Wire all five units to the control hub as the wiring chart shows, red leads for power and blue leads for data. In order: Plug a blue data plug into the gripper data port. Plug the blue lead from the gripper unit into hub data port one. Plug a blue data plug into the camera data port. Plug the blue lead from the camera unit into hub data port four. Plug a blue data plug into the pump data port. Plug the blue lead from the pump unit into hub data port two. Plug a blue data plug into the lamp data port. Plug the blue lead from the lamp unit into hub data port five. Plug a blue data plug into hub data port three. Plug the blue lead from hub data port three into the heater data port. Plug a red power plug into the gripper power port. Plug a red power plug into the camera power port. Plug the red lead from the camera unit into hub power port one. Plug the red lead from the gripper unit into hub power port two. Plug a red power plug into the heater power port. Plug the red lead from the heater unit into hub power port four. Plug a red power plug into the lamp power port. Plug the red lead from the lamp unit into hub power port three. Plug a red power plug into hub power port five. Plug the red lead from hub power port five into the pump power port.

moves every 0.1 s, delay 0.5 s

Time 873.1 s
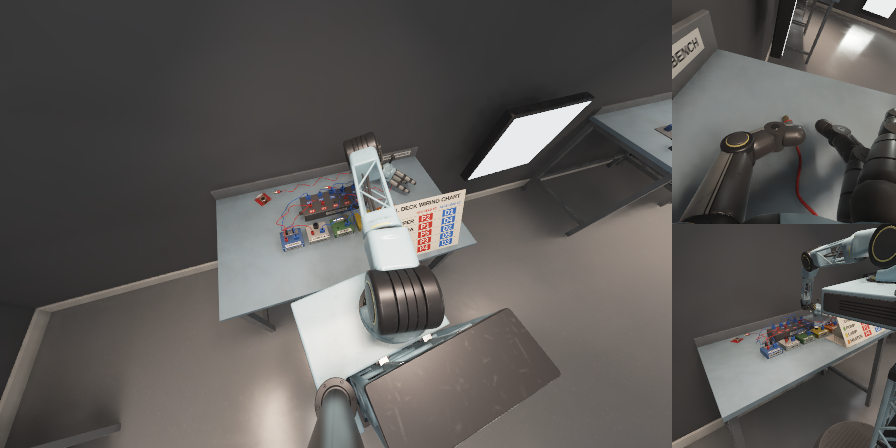C558 R600750496584550520533481408018t500513654i530626656m500554678r470626655e523630406

Rt500499501
Rt500498503
Rt500497504
Rt500497505
Rt500497505
hold
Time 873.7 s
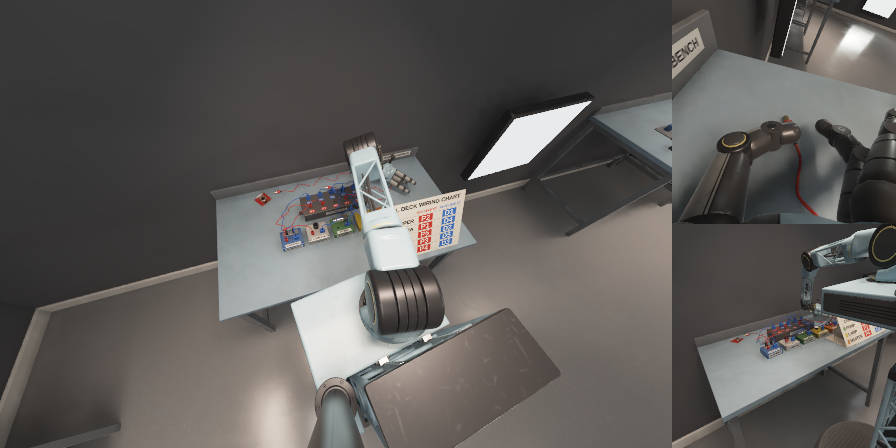C558 R600750496584550520533481408023t500508659i530626656m500554678r470626655e523630406

Rt500477510i500498501m500498500r500498502
R500499500t500470510m500495500
R500497501i500499501m500491500
R499496503499500499500m500489500
R499495504t500493501m500488500
R499495504499500499500m500488500
R498494504499499499500m500488500
R498496504499499499500m500488500
